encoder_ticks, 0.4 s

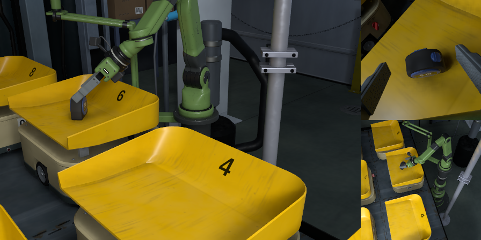R joints 27 10 113 -77 55 -92, 305 -323 249, 6 -75 -66, -100 -5 -2, 101. Camera 1384 27 614, -92 -6 -38, -6 100 -1
2350,2165,3335,1169,2670,1000,101

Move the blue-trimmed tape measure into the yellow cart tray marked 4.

2380,2229,3361,1103,2603,1119,95
